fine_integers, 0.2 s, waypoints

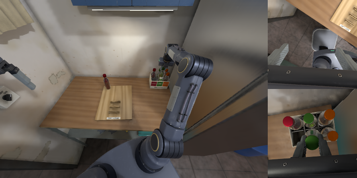R 541 -555 230, 29 -19 -94, -53 -85 0, 25. L 404 267 474, 0 0 -100, 0 -100 0, 110. Base. Head -25 48. Camera 44 -34 707, 60 -28 -75, -42 -91 0
54109,-55498,23014,28795,-8317,5083,2475,40355,26743,47406,-31412,4,25,11000,0,0,0,-4362,8388

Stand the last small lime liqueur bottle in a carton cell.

54053,-55502,17513,28762,-8237,5102,0,40375,26723,47406,-31416,11,5,11000,13,3,0,-4266,8376
